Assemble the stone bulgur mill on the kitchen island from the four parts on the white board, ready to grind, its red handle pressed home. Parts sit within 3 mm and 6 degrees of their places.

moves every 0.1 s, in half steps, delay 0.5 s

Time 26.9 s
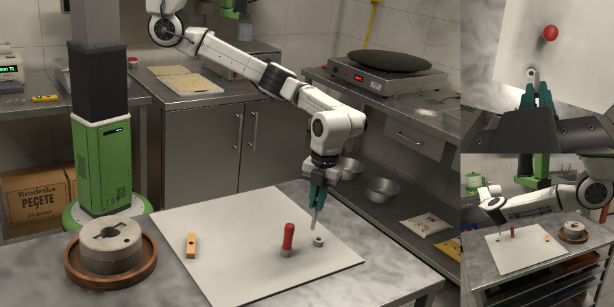C525 R564666516500600499412501548011e543606597

R389486491500498500500
R392486488502496501500
R392486485
R389486482500498500500e490492451
R392486481500498500500e493478446
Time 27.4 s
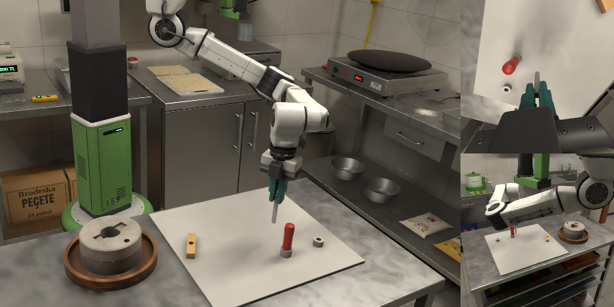C525 R536663516500600500411500546011e541610598

R393484477499496502500e484486437
R393486473e473498431
R394486471500498500500e470486423
R395484469500498500500e468472418
R397484466500496500500e460478418
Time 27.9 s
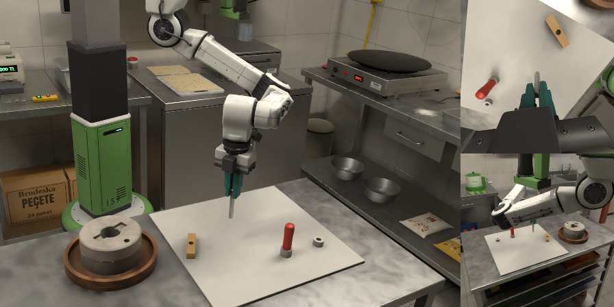C525 R506659513501600500410501543011e538610586

R398484462e450490420
R397486459499498502500e441494420
R398488458499498502500e435494424
R399492456500496500500e429492426
R402494455e427492431
